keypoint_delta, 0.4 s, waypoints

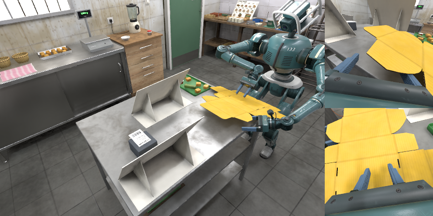R 519 754 1128, -62 63 -48, -62 -2 78, 50. L 438 761 824, -91 24 34, 38 14 91, 109. Base. Camera 1634, -4 60 80, 100 6 0

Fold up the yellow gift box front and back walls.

R495543496498494497498494497 L500500500500500500500500500 B500500500
